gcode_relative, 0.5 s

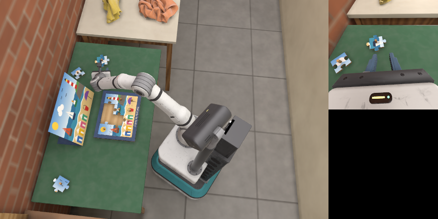R 743 -22 94, 49 -63 -60, -79 -61 1, 34. Base. Camera -77 502 1560, 21 -33 -92, -82 -57 1

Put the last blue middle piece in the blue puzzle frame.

G91 G1 X84.4 Y-51.4 Z-26.3 A-0.8 B-0.5 C-11.1 S34.2
